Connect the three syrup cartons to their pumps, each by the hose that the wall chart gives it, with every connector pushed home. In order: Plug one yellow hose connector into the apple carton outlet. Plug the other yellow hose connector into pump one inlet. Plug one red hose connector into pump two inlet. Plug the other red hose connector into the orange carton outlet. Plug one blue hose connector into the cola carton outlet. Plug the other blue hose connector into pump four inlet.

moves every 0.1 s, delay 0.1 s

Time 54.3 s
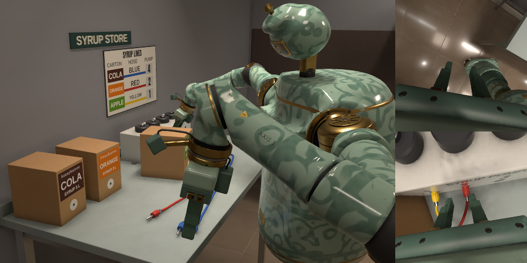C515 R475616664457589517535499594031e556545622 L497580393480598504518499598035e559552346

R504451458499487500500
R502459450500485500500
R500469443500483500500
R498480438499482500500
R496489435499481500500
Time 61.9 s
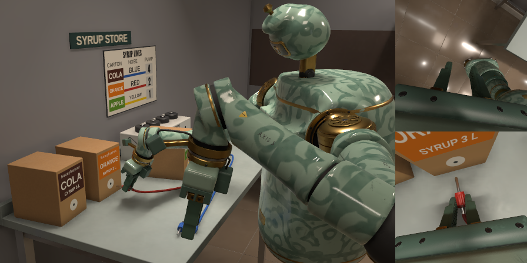C515 R440636554458589519542500591016e518599589 L497580393480598504518499598035e559553346

hold
hold
R499500502
R497499503501500501500
R496499504
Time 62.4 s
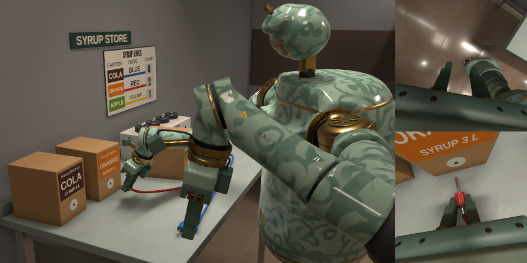C515 R440636554457588519542501591016e518598589 L497580393480598504518499598035e559553346

R496499504
R496498505
R496498505500500501500
R496499504
R495499503
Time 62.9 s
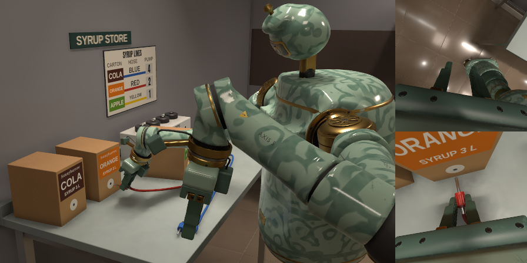C515 R437636557456588520542500591016e518598589 L497580393480598504518499598035e559553346

R495499502
R495499502
R495500502
R495500503
R495500502
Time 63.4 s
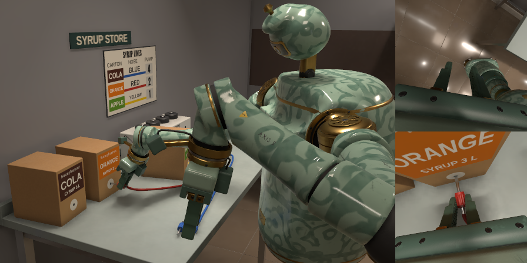C515 R435636558456588520542500591016e517597589 L497580393480598504518499598035e559553346

R496499501
hold
hold
hold
R486498506
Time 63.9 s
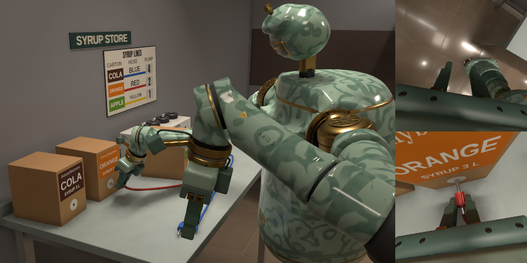C515 R433636559456588520542500591016e516597588 L497580393480598504518499598035e559553346

R474498511
R476498510
R484499508
hold
hold
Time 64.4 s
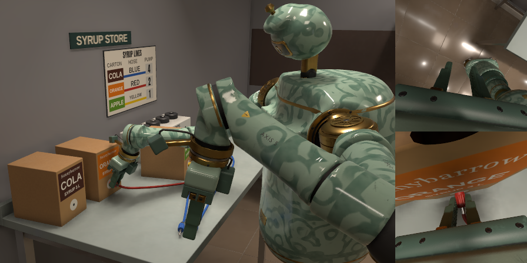C515 R427636561458589519541500591016e513596585 L498580393480598504518499598035e559553346

R499501501500500500500
hold
hold
hold
R500500500
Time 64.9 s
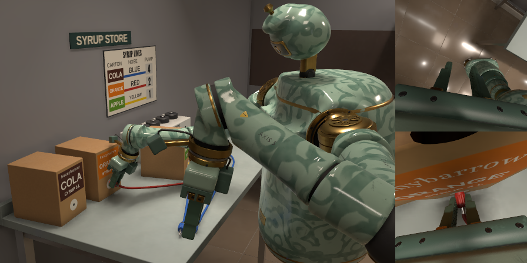C515 R427636561458589519541500591016e513596586 L498580393480598504518499598035e559553346

hold
hold
hold
R500500500500500500510
hold
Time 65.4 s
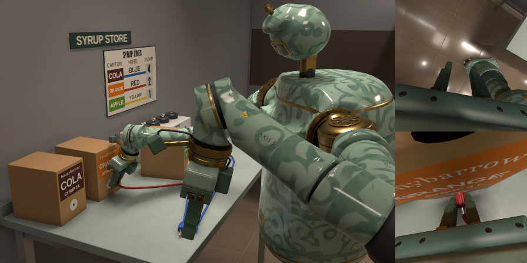C515 R427636561458589519541500591017e513596586 L497580393480598504518499598035e559553346

hold
R498499501500500501500
R494498503500500502500
R496490502
R502478500501500501509
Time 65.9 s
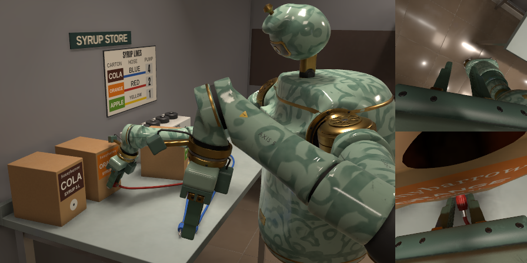C515 R426636562457588519541501591026e513596586 L497580393480598504518499598035e559553346

R509468496501498501500
R516463490500494500500
R522471483500486500500
R527486476500477500500
R530498472500471500500
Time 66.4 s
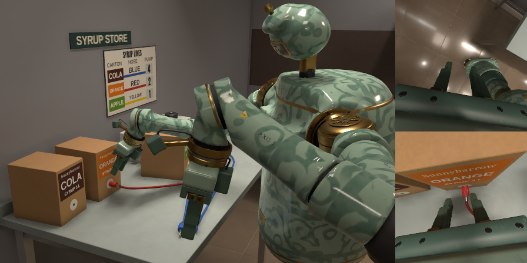C515 R432621556453587513528500596035e513592590 L497580393480598504518499598035e559553346

R531501471500469500500
R532501470500469500500
R533501470500469499500
R533502470500469499500
R533502470500469500500
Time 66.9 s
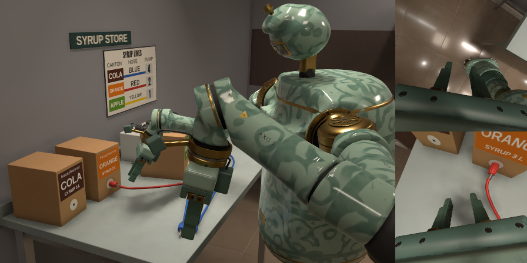C515 R448621541453587488475500597035e521593597 L497580393480598504518499598035e559553346

R534502470500469500500
R535501470500469499500
R535501470500469499500
R535501471499469500500
R535501471499469500500
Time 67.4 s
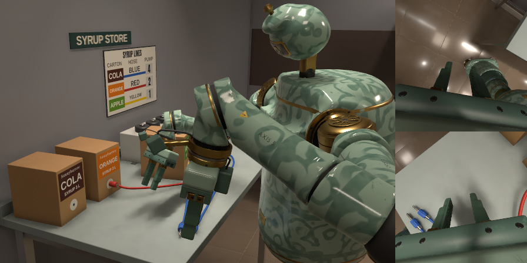C515 R464622525466588465428500569035e525593599 L497580393480598504518499598035e559553346

R535501472500470500500
R535501472500470500500e495508490
R535501473500469499500e493509487
R532507476500472499500
R526517480500478500497
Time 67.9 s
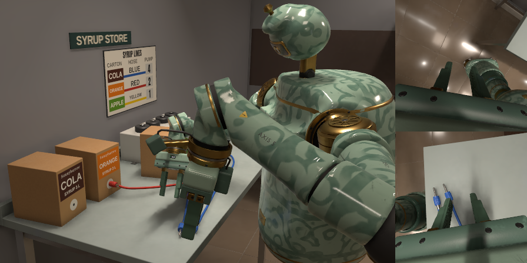C515 R482623510489587453402500522035e523596596 L497580393480598504518499598035e559553346

R517525487500486500500
R508527495
R502521500
R500510501
R500502500500500500500
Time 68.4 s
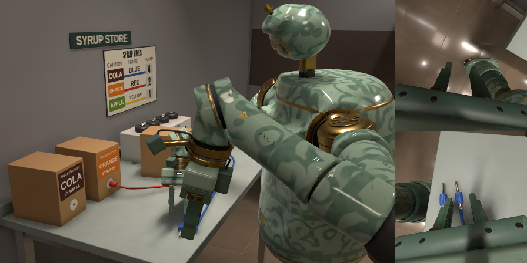C515 R488634505497587451400500505032e526602592 L497580393480598504518499598035e559553346

hold
hold
R501502500
R502505499500500500497
R505510498501501500500
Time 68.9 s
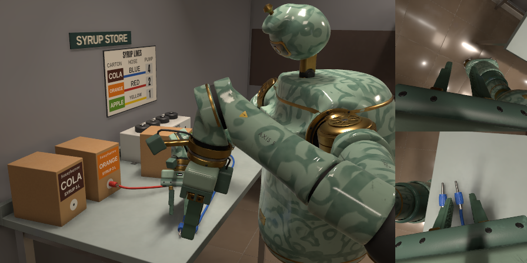C515 R488635505498587451400500505032e526602592 L497580393480598504518499598035e559553346

R506514497502501500500
R506516497
R503516498
R501513500
R500510500
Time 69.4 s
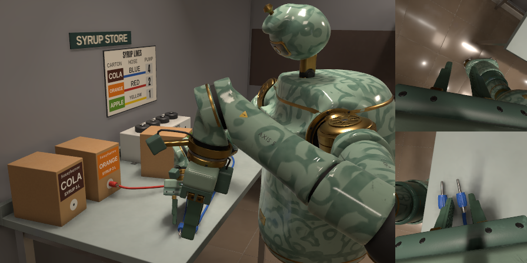C515 R490642504498588453400500506029e529606590 L497580393480598504518499598035e559553346

R500507500
R500505500
hold
hold
R500502500500501500471
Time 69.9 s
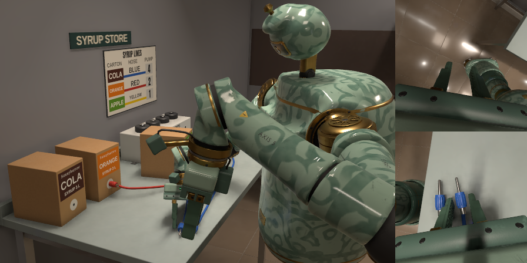C515 R490645504497588453400500506029e530607590 L497580393480598504518499598035e559553346

hold
hold
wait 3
R500488500e496498499
R497475500500503500500e490493501
R487463500500511500500e483487501
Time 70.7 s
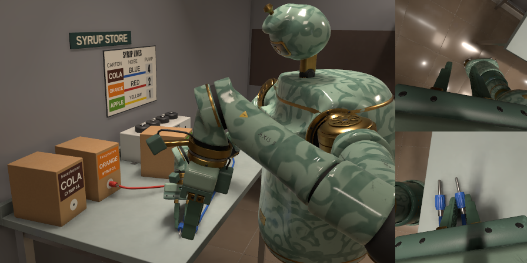C515 R490644504497588453400500507016e530607590 L497580393480598504518499598035e559553346

R477461501500519499500e479485499
R470470501500525499500e482490495
R467484501500527500500e488497491
R466494502500528500500e491502489
R466498503500529500500
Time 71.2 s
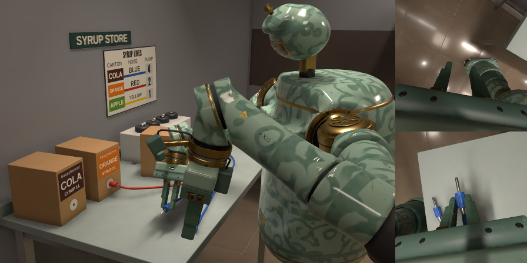C515 R478629505482588457408501540016e521602588 L497580393480598504518499598035e559553346

R466500503500529501500
R466500503500529501500
R467500503500529500500
R468500503500529500500
R468500503500529501500
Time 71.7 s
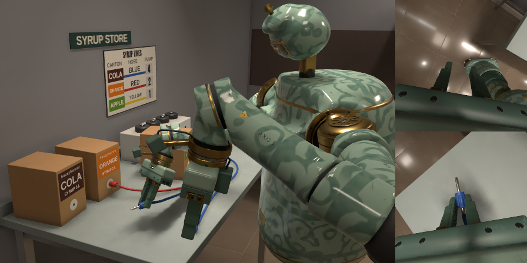C515 R460628507463588471440501580016e516603581 L497580393480598504518499598035e559553346

R468500503500529501500
R468500504501528500500
R469501504501528500500e487501470
R468501504500529500500
R467502504500529500500
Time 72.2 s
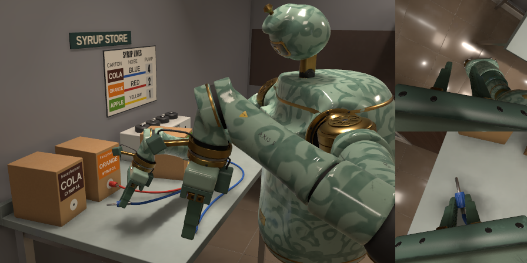C515 R443629509454589494487500599016e508603568 L497580393480598504518499598035e559553346

R462507506500528500500
R459513508500525501500
R465515508500516501500
R475514507500507501500
R487508504
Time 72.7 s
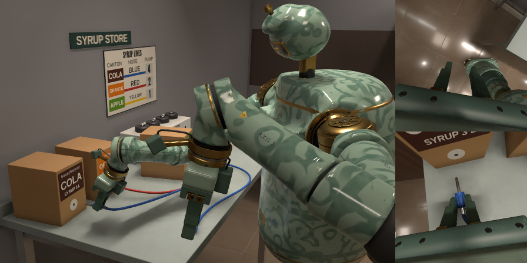C515 R424634513456589514531500595016e500599553 L497580393480598504518499598035e559553346

R496503501
hold
hold
hold
hold
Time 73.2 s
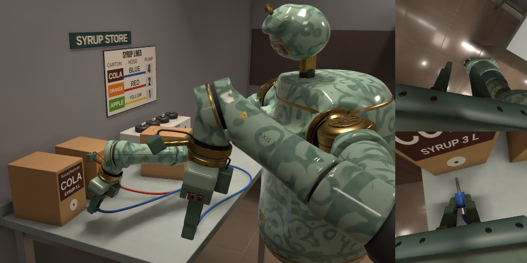C515 R421636514456588515532500595016e500598552 L497580393480598504518499598035e559553346

R501501500
hold
hold
hold
R499499501
R497499502
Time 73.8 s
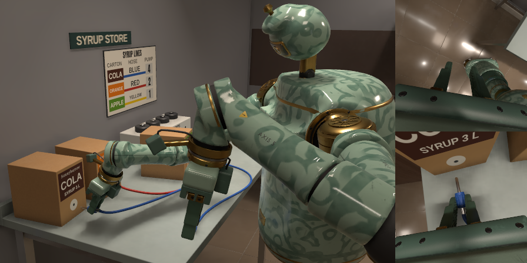C515 R421636515456588515532500595016e500598553 L497580393480598504518499598035e559553346

R496499503500501501500
R495499503
R495498504
R495498504500500501500
R495499504
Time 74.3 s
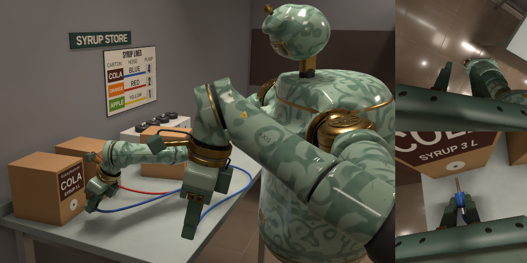C515 R419636516455588515533500594016e499597553 L497580393480598504518499598035e559553346

R495499503500500501500
R495499503
R495499502
R495499502
R495499501
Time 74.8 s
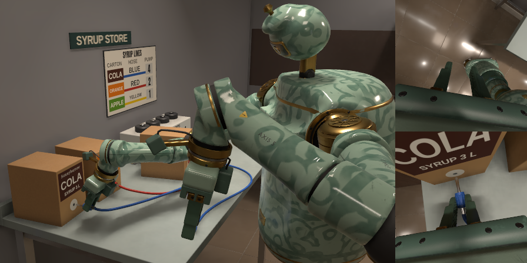C515 R416636518454588515533500594016e498596553 L497580393480598504518499598035e559553346

R495500502
R495499501
R495499501
hold
hold
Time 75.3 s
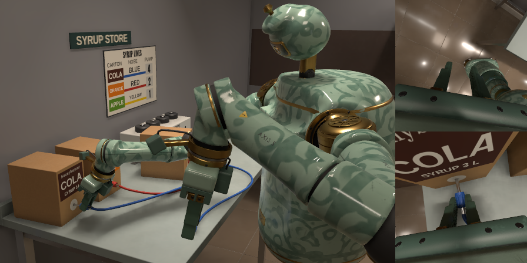C515 R413636519455588515533500594016e497594552 L497580393480598504518499598035e559553346

hold
R485499505
R473499509
R475498508
R482498506
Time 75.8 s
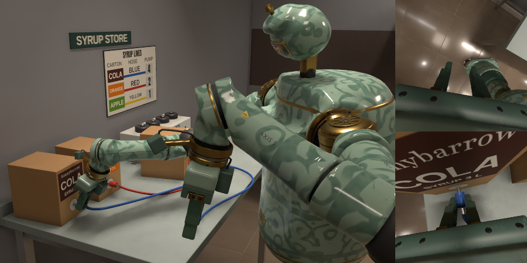C515 R409636520456589515533500594016e495591549 L498580393480598504518499598035e559553346

hold
hold
hold
hold
hold
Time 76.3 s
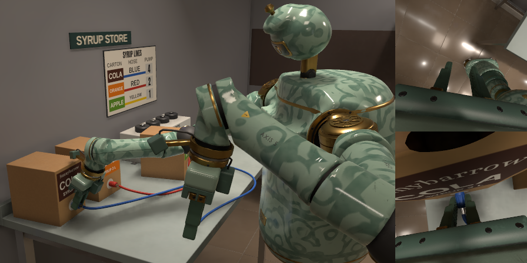C515 R406636521456589515533500594016e493589547 L498580393480598504518499598035e559553346

hold
R499501501500500500500
hold
hold
R498501501
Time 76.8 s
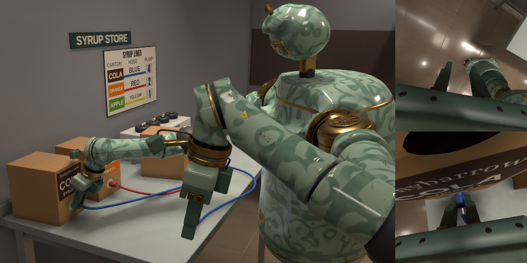C515 R406636521456589515533500595016e493589548 L497580393480598504518499598035e559553346

R500500500
hold
hold
hold
R500500500500500500510
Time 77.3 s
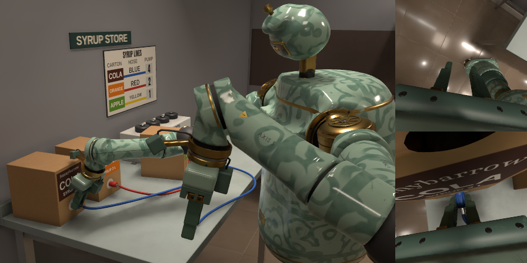C515 R406636521456589515533500595016e494589548 L497580393480598504518499598035e559553346

hold
hold
R501499500
hold
R497499502500500501500
R494497503501500503503
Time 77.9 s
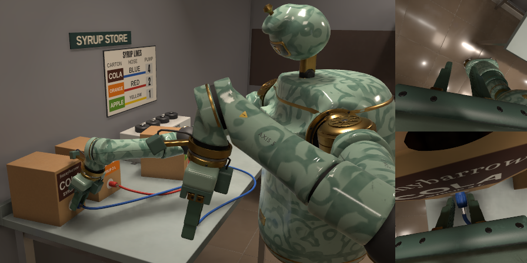C515 R406636521456589515533500595026e494589548 L497580393480598504518499598035e559553346

R497487502
R504476500
R513464500
R523457500500501500504
R533456503
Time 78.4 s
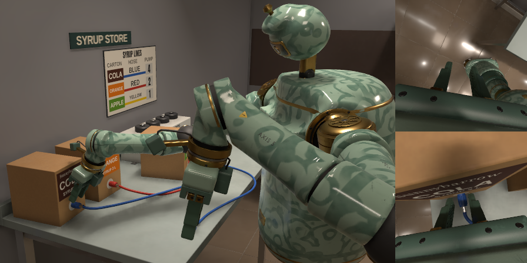C515 R407627521454587516533500595029e494589550 L497580393480598504518499598035e559553346

R540461506e508511517
R544465507e509512515
R545467508500500499503e507507515
R545467508e501493526
R545465507501500500500e493468542
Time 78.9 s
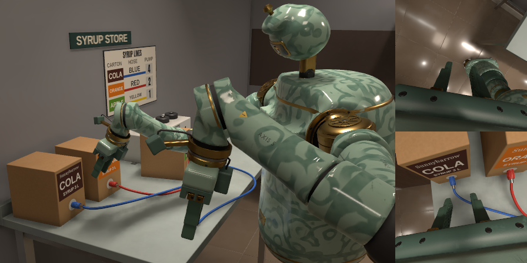C515 R427607523453587515533501594036e498594558 L497580393480598504518499598035e559553346

R545466507e489445551
R545468508e491433550
R538475508e496441537
R529482506e500456523
R516491503e501475511
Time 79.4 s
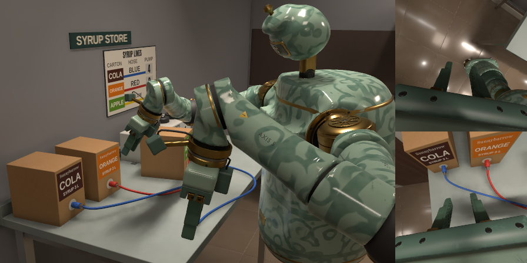C515 R449591525452586516533501595036e496570580 L497580393480598504518499598035e559553346

hold
hold
R501499500
R501499500
hold
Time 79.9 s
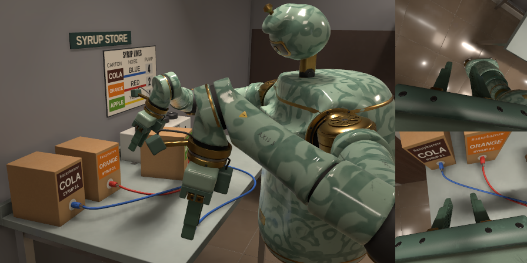C515 R453589526454587516533501594036e496564583 L497580393480598504518499598035e559553346

hold
B500498498
B499490490
B496478479
B493467469
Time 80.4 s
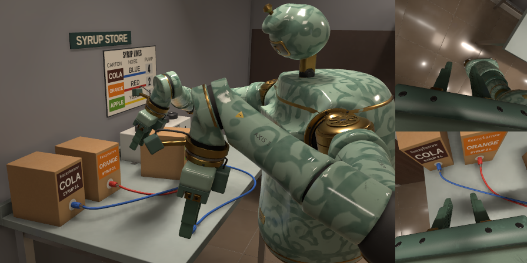C515 R454588530454587517535500594036e497564586 L496581396480598505519499598035e558553348

B491459461
B490454455
B490452453
B491453455
B492458460
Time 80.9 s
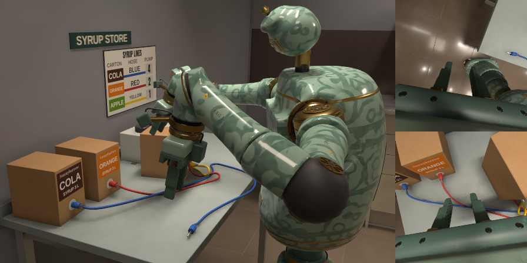C515 R466589572457587523548501588036e516564618 L487580433481598508534499594035e542553374

B493467468
B495478479
B498490490
hold
hold
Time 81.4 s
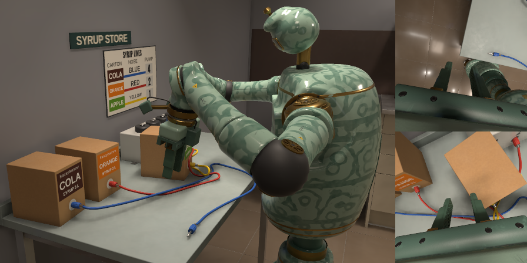C515 R476589594459587526555501583036e531564639 L485580454481598509541500591035e533553393

hold
hold
hold
hold
hold
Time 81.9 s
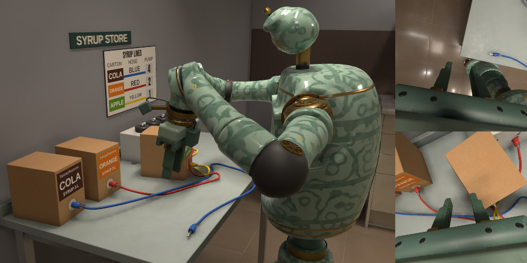C515 R475589594459587527555501583036e531564639 L485580454482598509541499591035e533553393

hold
hold
R503504489500493500500e499503498
R506509475500486500500e497505495
R510514462500478500500e495508492
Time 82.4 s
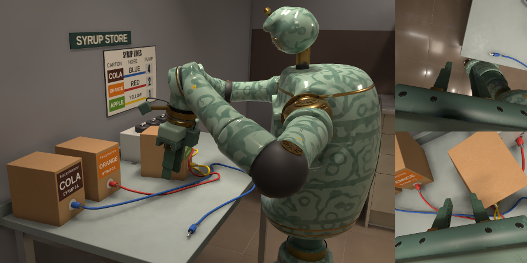C515 R476590590458587524550501587036e531564638 L485580454482598509541499591035e534552393

R512517453500473500500
R513519449500471500500
R513519448500470499500
R514519448500470499500e496536475
R515520448500470500500
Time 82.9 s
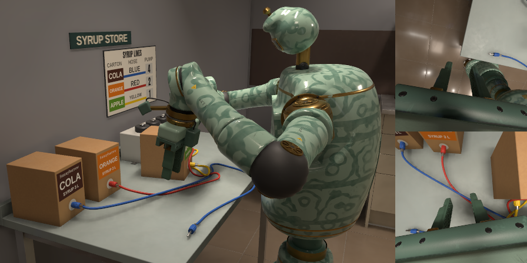C515 R481599565452588502503500600036e527574631 L485580454482598509541499591035e533553393

R515520448499470500500
R515520448499470500500
R516519448500470500500e501531469
R516519449500470500500e502528467
R516519449500470500500e503525467
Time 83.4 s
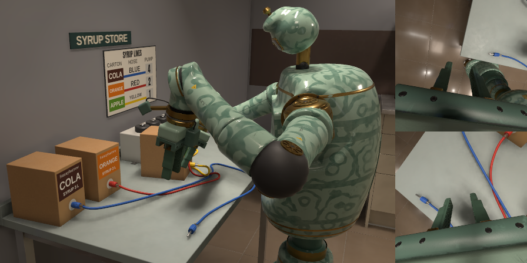C515 R488609538459588477451500587036e526591615 L485580454482598509541499591035e534552393

R517519449500470500500e504520467
R518520449500470500500e504518467
R517523450500470500497e505516467
R516531453500472500500e509518469
R514536459500475500496e512518472
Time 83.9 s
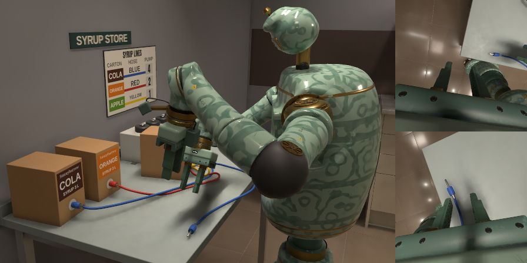C515 R495620511477588459413500550033e527602598 L485580453482598509541499591035e533553393

R510535474500484500500
R505529489500493500500
R501518498
R500507501
hold
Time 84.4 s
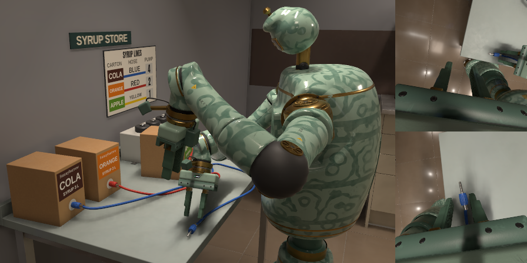C515 R498634502485588456405500532032e532609589 L485580454482598509541499591035e533553393

hold
hold
hold
R500499501
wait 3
R500503501
R500506501501500499497
R501510501503500499500
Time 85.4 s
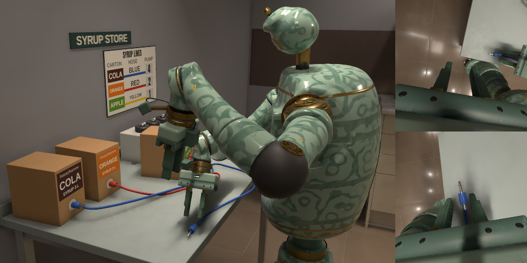C515 R498635502485588456405500532032e532609590 L485580453482598509541499591035e534553393

R501512501504500499500
R501515501
R500515501
R500512501
R500509500
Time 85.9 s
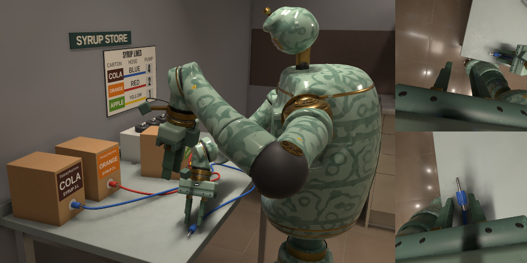C515 R498641502487590459405500532029e533610589 L485580453482598509541499591035e533553393

R501506500
R501504500
hold
R500501501
hold
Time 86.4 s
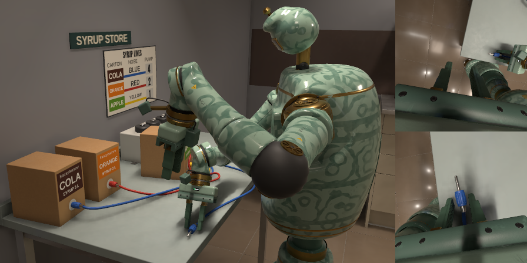C515 R498645502486590459405500532029e534611589 L485580454482598509541499591035e533553393

R500500500500500500471
hold
hold
hold
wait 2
R501485501
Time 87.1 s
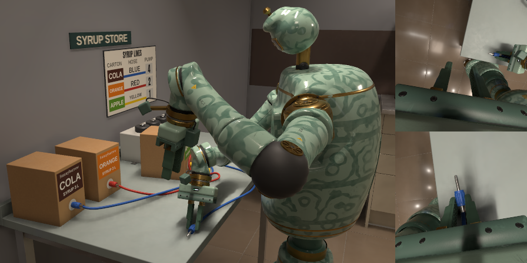C515 R498645502487590459405500532016e534611589 L485580454482598509541499591035e533553393

R502470505500499500500
R505457515500497500500
R509453526500495499500
R515459540500493498500e490482535
R518472551501491497500e499486546
